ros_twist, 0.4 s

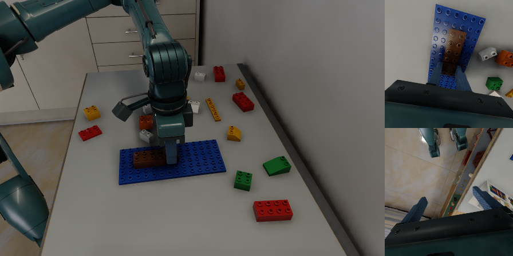R 350 -34 286, 0 0 -100, 0 100 0, 110. L 368 429 40, 0 0 -100, -84 55 0, 30. Base. Camera 691 183 463, -54 52 -66, 68 73 2

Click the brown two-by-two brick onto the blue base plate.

right_twist: {linear: {x: 0.000, y: 0.000, z: 0.000}, angular: {x: 0.00, y: 0.00, z: 0.00}}
right_gripper: {position: 0.110}
left_twist: {linear: {x: 0.004, y: -0.002, z: 0.005}, angular: {x: 0.00, y: 0.00, z: 0.00}}
left_gripper: {position: 0.022}
cmd_vel: {linear: {x: 0.000, y: 0.000}, angular: {z: 0.000}}
